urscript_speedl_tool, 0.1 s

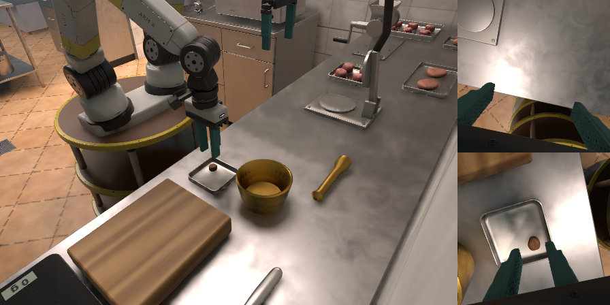R -73 499 660, 0 100 0, -73 0 69, 35. L 133 290 911, 0 100 0, -64 0 -77, 110. Camera 578, -3 61 79, 100 4 0

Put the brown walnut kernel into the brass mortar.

speedl(in_tool([-0.006, 0.000, 0.073, 0.04, 0.00, -0.19]), a=5) # right
rq_move(174) # right
speedl(in_tool([0.004, -0.002, -0.002, 0.00, 0.00, 0.00]), a=5) # left
rq_move(0) # left
